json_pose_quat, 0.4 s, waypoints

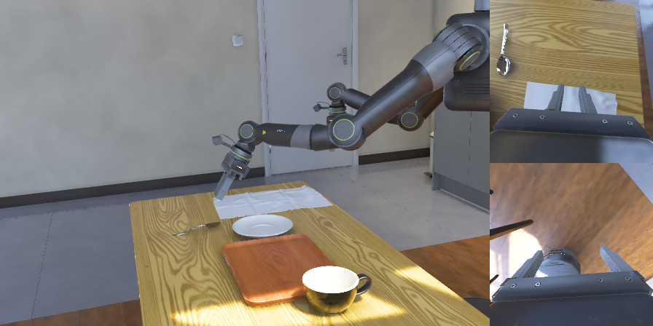R 597 -201 815, 0 0 -100, 0 -100 0, 110. L 719 457 795, 38 37 -85, 69 -72 0, 28. Camera -158 1711 1271, 51 -82 -24, -86 -52 -6
{"right": {"position": [0.597, -0.201, 0.815], "rotation": [0.001, 1.000, -0.001, -0.002], "gripper": 0.110}, "left": {"position": [0.719, 0.457, 0.795], "rotation": [0.104, -0.892, -0.359, -0.255], "gripper": 0.028}}

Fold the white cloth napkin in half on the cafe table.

{"right": {"position": [0.596, -0.201, 0.814], "rotation": [0.001, 1.000, -0.001, -0.001]}, "left": {"position": [0.719, 0.454, 0.766], "rotation": [0.100, -0.897, -0.347, -0.255]}}
